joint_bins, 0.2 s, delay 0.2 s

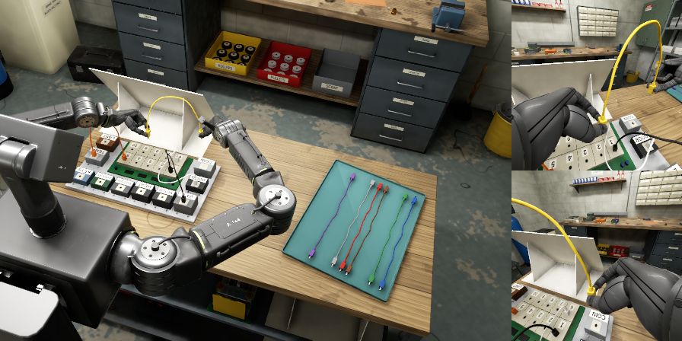R joints 81 42 -85 88 77 -35 63, 639 -80 221, 0 67 -74, 100 0 -1, 1, tips 13 30 104, 14 49 105, 5 38 53, -8 36 47, -19 35 43. L joints 73 50 -77 102 67 -39 71, 589 93 214, 0 -66 -75, -100 0 0, 0, tips 14 -31 104, 13 -49 105, 5 -38 53, -8 -36 47, -18 -35 43. Torso joints 796. Base. Camera -330 -505 1214, 65 16 -74, 29 -96 5

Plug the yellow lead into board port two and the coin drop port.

126 127 128 127 127 129 128 1 128 128 128 128 128 128 128 128 128 128 128 128 128 128 128 126 127 128 127 127 130 128 0 127 128 128 128 128 128 128 128 128 128 128 128 128 128 128 128 128 128 128
